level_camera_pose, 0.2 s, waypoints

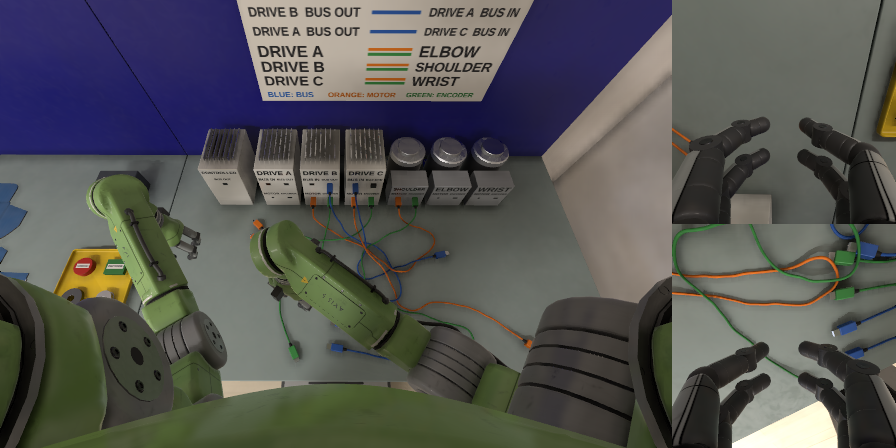R -90 683 183, -1 100 -1, 85 0 -53, 29, tips 18 -22 147, 18 23 146, -18 23 147, -18 -23 146. L -396 701 298, 0 100 2, -100 0 0, 28, tips 19 22 147, 18 -22 147, -18 -22 147, -18 23 147. Base. Head 0 62. Camera 1645, 0 88 47, 100 0 0
R477671296499600499585500447029t500500500i500500500m500500500r500500500 L401675324500600502400500500028t500500500i500500500m500500500r500500500 B500500500 E500500

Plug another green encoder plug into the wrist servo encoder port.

R477673290499600498596500470028 L401675324500600502400500500029i500501500
